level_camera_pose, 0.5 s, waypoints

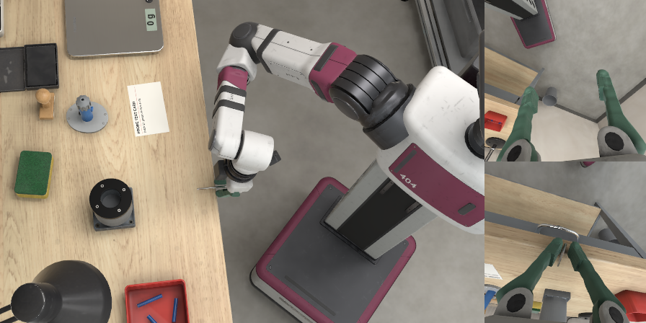R 106 1344 442, -21 98 -3, 14 0 -99, 12. L 599 1092 54, 0 100 0, 80 0 -61, 100. Camera 1354, 10 93 35, 99 -11 0
R527836361479598497514500401012 L650773263500600500580500439100

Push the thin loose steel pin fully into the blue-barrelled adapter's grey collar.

R526836361480598497514500401000
